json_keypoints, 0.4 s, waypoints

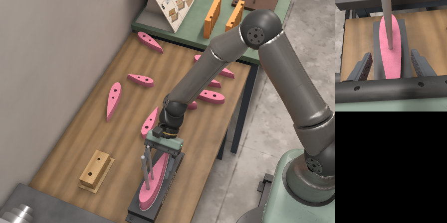R 493 127 861, 1 71 -71, 100 -1 1, 70. Base. Camera 221 639 1985, 24 -53 -81, -92 -38 -2
{"arm": {"points": [491.4, 42.1, 946.1, 448.0, 127.7, 861.0, 538.0, 126.6, 861.7]}, "base": [0.0, 0.0, 0.000]}

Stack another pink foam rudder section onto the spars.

{"arm": {"points": [465.6, -97.5, 979.2, 453.0, -2.6, 894.0, 537.5, -33.7, 894.3]}}
